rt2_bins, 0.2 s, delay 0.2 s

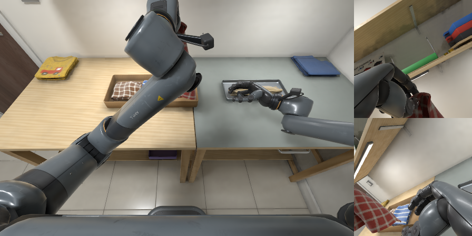R 552 -231 167, -9 98 -19, 100 9 -1, 34, tips 17 22 124, 26 72 125, 6 72 125, -13 40 67. L 565 7 419, 71 -14 -69, -70 -12 -70, 0, tips 16 -43 121, 25 -60 125, 6 -59 125, -14 -42 57. Base. Head 0 54. Camera 123 0 603, 58 0 -81, 0 -100 0

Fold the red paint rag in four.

0 129 131 126 130 128 128 163 128 128 128 128 128 128 128 128 128 128 128 128 129 129 131 125 133 146 255 128 128 128 128 128 128 128 128 128 128 128 128 128 128 128 128 128
